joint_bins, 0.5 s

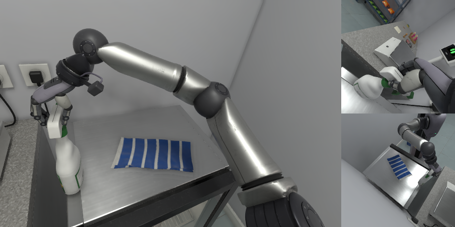R joints 119 49 78 71 -63 -70 -19, 587 -200 1132, 1 1 -100, 76 65 1, 17, tips 15 25 104, 18 55 105, 4 54 105, -10 53 102. Torso joints 755. Camera 262 38 1433, 17 -79 -58, -94 -31 15

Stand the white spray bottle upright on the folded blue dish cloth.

142 136 135 127 126 107 131 9 127 128 128 128 128 128 128 128 128 128 128 128 127
